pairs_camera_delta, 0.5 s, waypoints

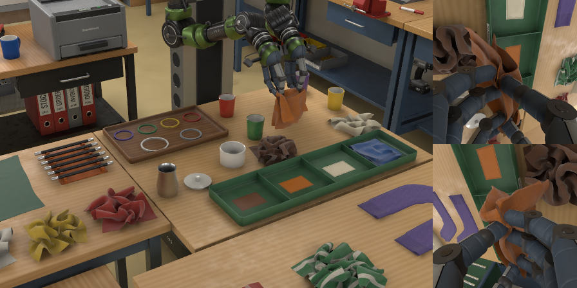R 196 -164 1794, 30 94 15, -34 -4 94, 0, tips 0 -5 145, 12 8 144, -12 7 147. L 257 -181 1825, 11 99 4, 40 -1 -92, 0, tips 0 3 144, 12 -17 144, -12 -9 147. Base. Camera 1003, 1 -86 -50

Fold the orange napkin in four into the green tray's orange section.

R: position x=-4 y=+48 z=-92 rotation rx=-5.4 ry=+2.4 rz=-2.7 thumb thumb_x=+0 thumb_y=+16 thumb_z=-9 index index_x=+0 index_y=-6 index_z=-2 middle middle_x=+0 middle_y=-15 middle_z=-7 | L: position x=-3 y=+49 z=-92 rotation rx=-5.3 ry=+1.5 rz=-2.8 thumb thumb_x=+0 thumb_y=-13 thumb_z=-7 index index_x=+0 index_y=+5 index_z=-2 middle middle_x=+0 middle_y=+14 middle_z=-6 | base forward=+0 left=+0 turn_left=+0.0
